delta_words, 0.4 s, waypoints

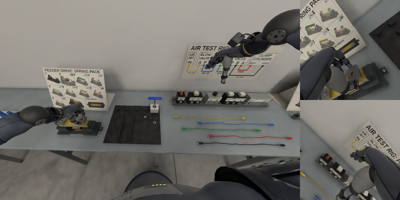R 301 263 399, 0 100 0, -18 0 98, 96, tips 15 -12 123, 21 106 124, 4 106 125, -13 107 122, -28 104 102. L -393 500 301, 1 100 0, -2 0 -100, 20, tips 16 -21 124, 15 -69 125, 7 -44 63, -10 -42 56, -22 -42 51. Base. Camera 621, 0 75 66, 100 0 0

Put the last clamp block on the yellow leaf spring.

R right 0t500500500 L down 2 tipaway 0 close 15t501484497i502515496m500500500r500500500l500500500 B500500500
